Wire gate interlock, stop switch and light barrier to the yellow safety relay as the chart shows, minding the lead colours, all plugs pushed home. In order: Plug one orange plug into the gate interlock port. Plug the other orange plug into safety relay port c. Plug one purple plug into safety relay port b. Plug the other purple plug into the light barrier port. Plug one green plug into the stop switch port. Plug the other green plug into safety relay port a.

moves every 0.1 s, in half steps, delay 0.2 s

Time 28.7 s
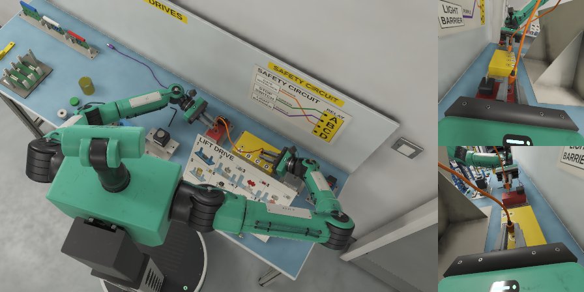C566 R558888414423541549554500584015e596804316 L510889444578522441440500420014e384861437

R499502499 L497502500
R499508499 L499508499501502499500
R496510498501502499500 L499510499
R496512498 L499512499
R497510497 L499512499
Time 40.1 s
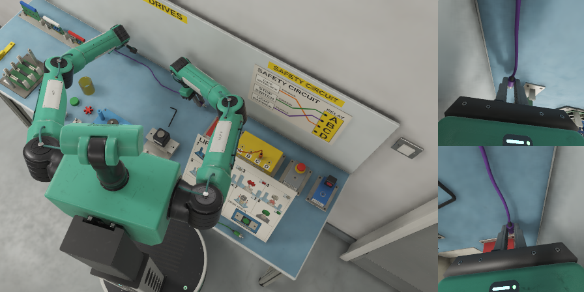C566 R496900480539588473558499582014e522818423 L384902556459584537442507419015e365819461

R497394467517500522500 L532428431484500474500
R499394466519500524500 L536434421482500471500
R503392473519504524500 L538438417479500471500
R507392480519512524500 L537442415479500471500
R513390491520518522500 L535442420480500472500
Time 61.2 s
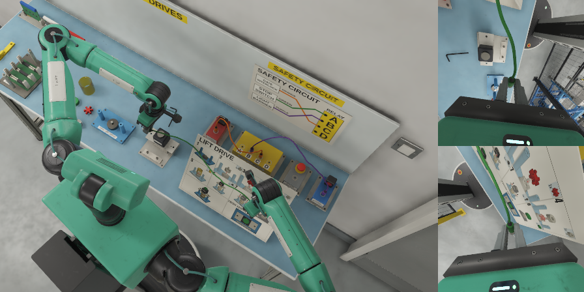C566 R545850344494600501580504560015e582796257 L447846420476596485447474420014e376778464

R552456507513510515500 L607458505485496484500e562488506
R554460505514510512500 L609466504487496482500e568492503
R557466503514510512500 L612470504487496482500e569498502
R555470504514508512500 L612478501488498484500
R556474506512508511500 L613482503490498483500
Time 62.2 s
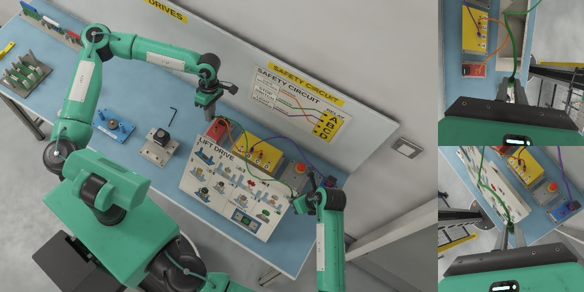C566 R575831347472592527587513547015e576793241 L506829423506591460442470424014e412778464

R554508518515508505500 L613520503491504478500
R553520522517508506500 L609530504491504476500
R547538533520508507500e506512516 L597544506493508474500
R538558544522508504500 L583562508493512471500
R527572554524510503500 L559578511493514469500
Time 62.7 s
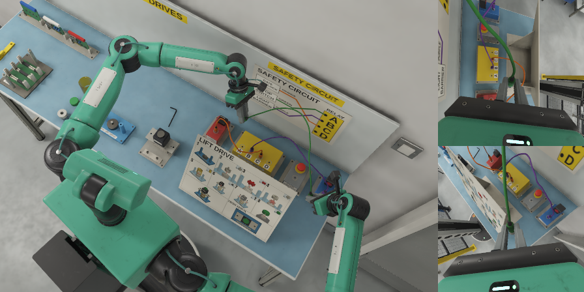C566 R591833351468585541589513543015e576795241 L537833423520585451435475429014e433786459

R511584560524510503500 L529588511494518470500
R497588565523510501500 L501590510494520473500
R488590565521512500500 L483588508494522476500
R484588566523514498500 L473586506493522477500
R481584568523514498500 L467584503494522478500
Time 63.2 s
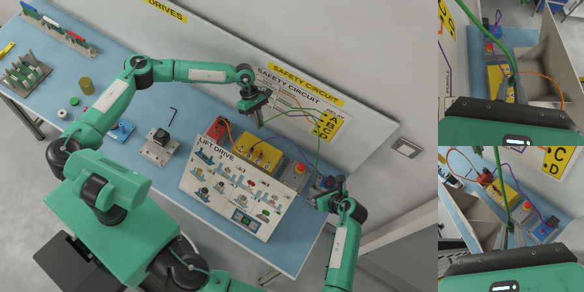C566 R597853366469574560592509538015e578803247 L551853425533574442420489441014e439805454

R481578568520516498500e503548545 L465580500495518483500
R484568566516518497500 L466570498496512490500
R491552559513520496500 L475558496
R495540551506520497500 L482546492
R498524542501518499500 L489532491
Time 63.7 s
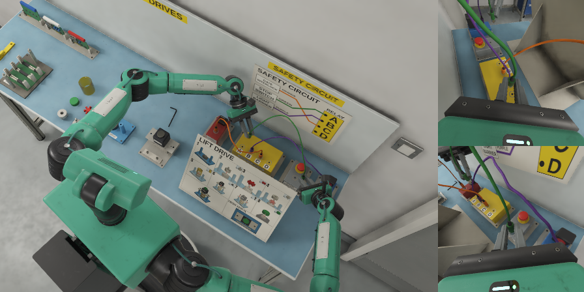C566 R595875383479562575597502526015e579815256 L544874426534566432410500456014e433823453

R500512530500514500500 L495520491
R499504517500508500500 L497510494
hold
L496498498501500499500
hold
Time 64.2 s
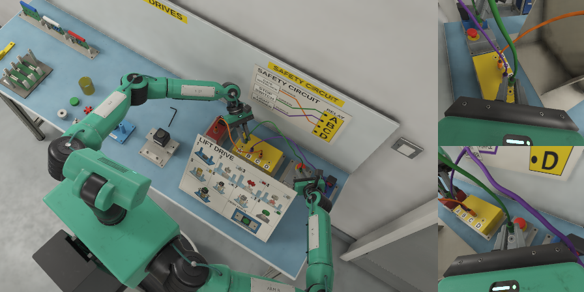C566 R595882393490560579599500513015e580818264 L542883424533565432410500456015e432827451

L497498500
hold
hold
R496496501
hold
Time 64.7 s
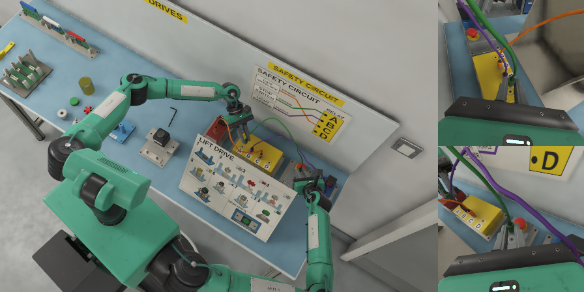C566 R595882393490560579599500513015e580817264 L542883424533566432410501456015e432827451

hold
hold
R496500498503500500500 L494500500
R492514494508502500500 L491514502
R489524488515502502500 L487528504501500501500
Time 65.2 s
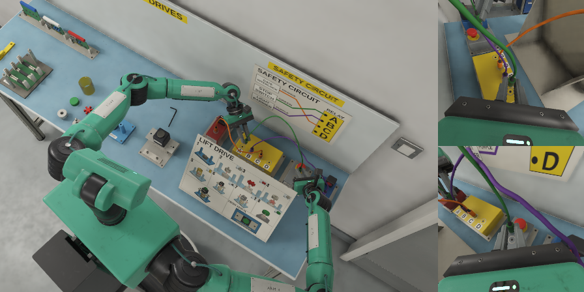C566 R595882394490560579599500513015e580817264 L542883424533566432410501456015e432827451

R489526488520500501500 L484532503
R492524488518500502500 L487530504
R493518493511502501500 L490526504
R496514496 L496520501
R497510500 L497516500
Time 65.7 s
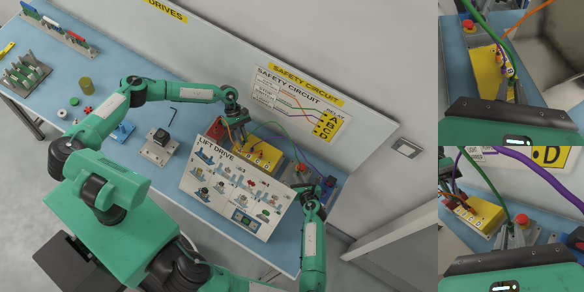C566 R593887391489550586599500512015e575828259 L539890425533566433410500456015e431830451

R497512500 L497516500
R497512500 L496518501501500501500
R497514500 L496514504
R497514500 L496514504
R497514500 L496516504
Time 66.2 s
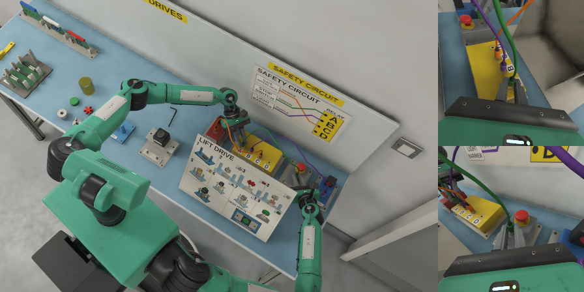C566 R593890391490547588599499511015e573832259 L539893425533565432410500456015e432832449

R497516500 L496518504
R497516500
R497518500 L497514503
L496514501
L494516503
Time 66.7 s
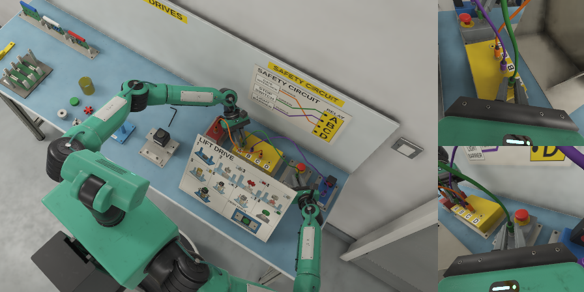C566 R593891391490546588599500511015e572834259 L539894425533565432410500456015e432833448

R497514500 L494518503
R496516501
hold
hold
R497510500 L497512503
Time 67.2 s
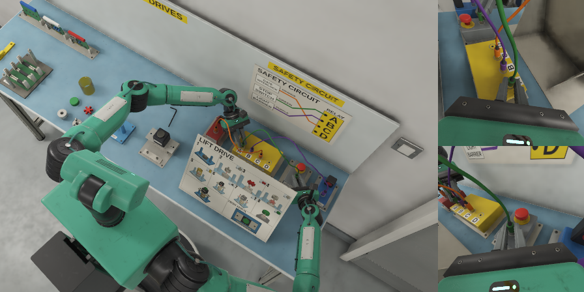C566 R593892391490546588599500511015e572834260 L539894425534565432410501456015e432833448

R497504500 L496506501
R497500500 L494502503
R496498501 L494498503
hold
R496496498
hold
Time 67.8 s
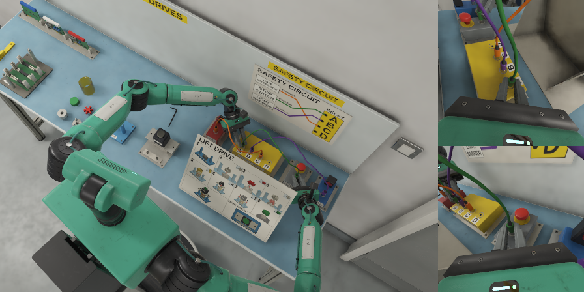C566 R593892391490548587599500512015e573833259 L539894425533566432410500456015e432833449

hold
R497496500500498500516 L494498503501500501516
hold
hold
hold
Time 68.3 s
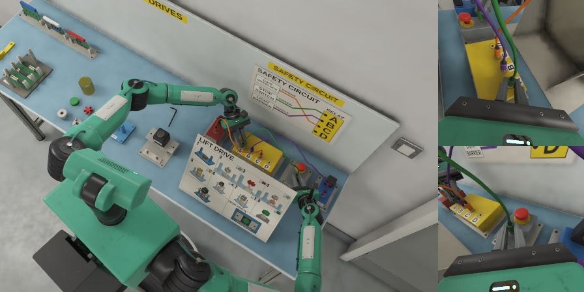C566 R593892391490548587599500512018e573833259 L539894425533566432410500456016e432833449

L499498501
R499490484 L495490510
R502478463 L492478521
R504466439493500498500 L495468537506496497500
R507458421486496496500 L506460548516492497500
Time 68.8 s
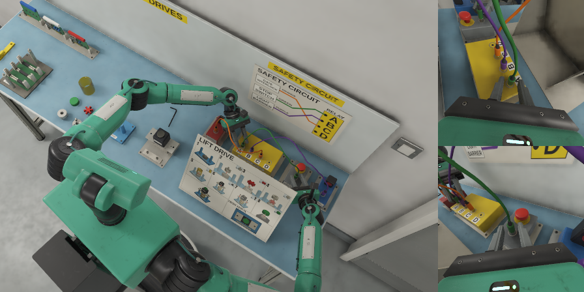C566 R593891390489548587599500512031e573832258 L539894426532566432410499456031e432832449

R511452423478492496500 L514452554523486495500
R515450430469490496500 L519444553527480494500
R518440443469492496500 L506432546526480496500
R521432451472496496500 L488414538521482500500
R519428458478498496500 L469402528515484502500
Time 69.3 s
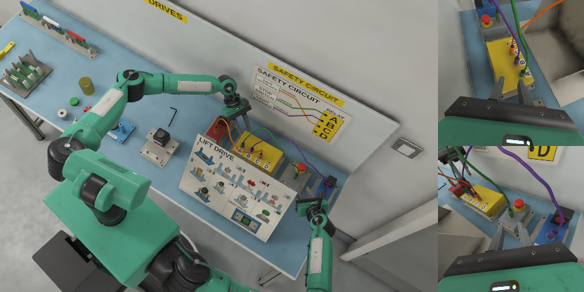C566 R596881372487561578599500516031e575816245 L542883438540574447415509448031e429823455

R517430465483498496500 L459398521511486503500
R517430468486500496500 L455400516508488503500
R516430470487500498500 L456402511505488506500e461432519
R511432468487502498500 L455402503504490507500
R509434468489502499500 L456400499501492510500
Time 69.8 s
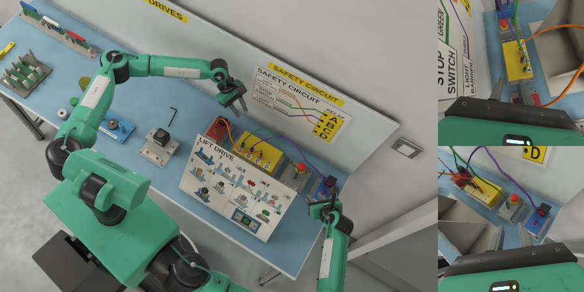C566 R602863361488575565598500518031e575804239 L535858446546581464423516439031e417806463

R506434462490504498500 L458400489498490513500
R502440460490506498500 L463402480495490518500
R499450463490506498500 L474416475495492521500
R494466473494504500500 L487442477495494518500
R497482484497502500500 L494470484497498511500
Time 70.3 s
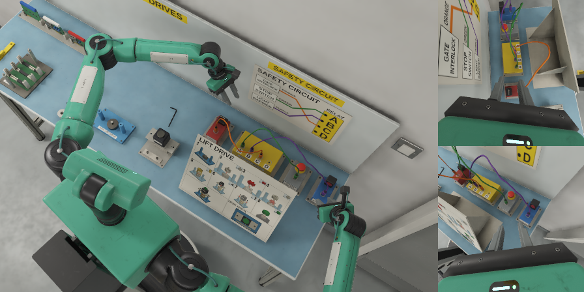C566 R605846351492581558599500515031e572798233 L524833445540586468428508431031e409789466

hold
hold
L496498501500500500500
hold
hold
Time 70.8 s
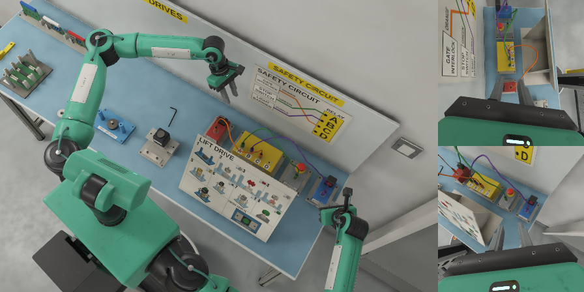C566 R604842347493583555599500513031e571796231 L523825441533589467429500429031e412784465

hold
hold
hold
hold
hold
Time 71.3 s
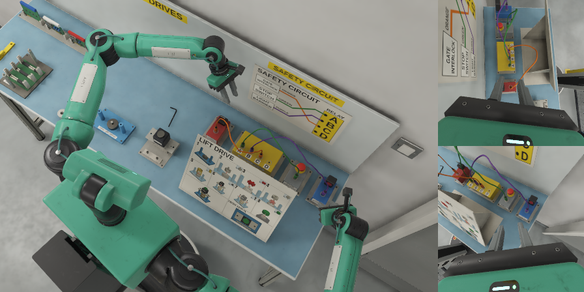C566 R604842347493583555599500513031e571796231 L523825441533589467429500429031e412784465

hold
hold
hold
hold
hold
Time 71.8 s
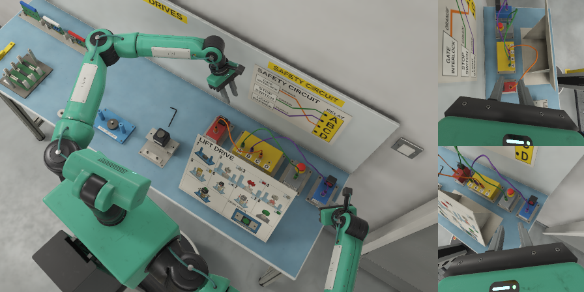C566 R604842347493583555599500513031e571796231 L523825441533589467429500429031e412784465

done
